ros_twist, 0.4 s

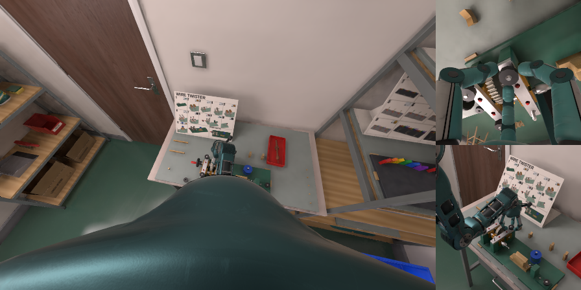R 461 17 122, 0 0 -100, -90 -43 0, 35, tips 0 -25 151, 22 12 151, -23 13 152. Base. Camera 96 4 919, 50 3 -87, 7 -100 0

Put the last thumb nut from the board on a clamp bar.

twist: {linear: {x: -0.002, y: 0.000, z: 0.020}, angular: {x: 0.00, y: 0.00, z: 0.00}}
gripper: {position: 0.039}
thumb: {thumb_x: 0.000, thumb_y: -0.002, thumb_z: 0.001}
index: {index_x: 0.000, index_y: 0.000, index_z: 0.000}
middle: {middle_x: 0.000, middle_y: 0.000, middle_z: 0.000}
cmd_vel: {linear: {x: 0.000, y: 0.000}, angular: {z: 0.000}}
